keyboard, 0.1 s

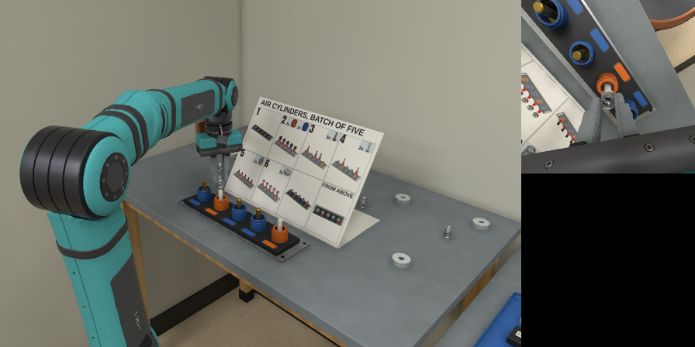R -100 548 1119, 0 100 0, -92 0 -39, 18. Base. Camera 664, 1 43 90, 100 -1 0

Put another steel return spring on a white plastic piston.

> f8 w1 x8
